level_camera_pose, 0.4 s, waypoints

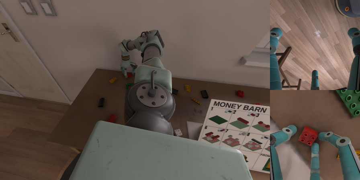R -65 582 708, 0 100 0, -91 0 -42, 42, tips 0 -52 146, 15 8 147, -15 9 147. L -155 314 -667, 0 100 0, 21 0 98, 142, tips 0 82 147, 71 -41 147, -71 -41 147. Base. Head -78 47. Camera 1364, 0 73 68, 100 0 0
R484645427500600500409500458042t500500500i500500500m500500500 L461579083500600500521500598142t500500500i500500500m500500500 B500500500 E500500

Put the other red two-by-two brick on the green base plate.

R484646427500600500409500458025t500516500i495497500m505497500
